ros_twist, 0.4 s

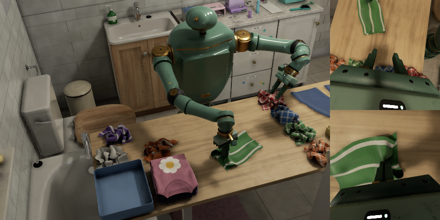R 656 -81 36, 6 2 -100, 27 -96 0, 2. L 496 249 200, 7 -57 -82, -100 0 -8, 45. Base. Camera 1736 -585 1243, -77 16 -62, 26 96 -7

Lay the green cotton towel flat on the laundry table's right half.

right_twist: {linear: {x: 0.005, y: -0.010, z: -0.030}, angular: {x: 0.01, y: 0.02, z: 0.00}}
right_gripper: {position: 0.003}
left_twist: {linear: {x: 0.000, y: 0.000, z: 0.000}, angular: {x: 0.00, y: 0.00, z: 0.00}}
left_gripper: {position: 0.045}
cmd_vel: {linear: {x: 0.000, y: 0.000}, angular: {z: 0.000}}
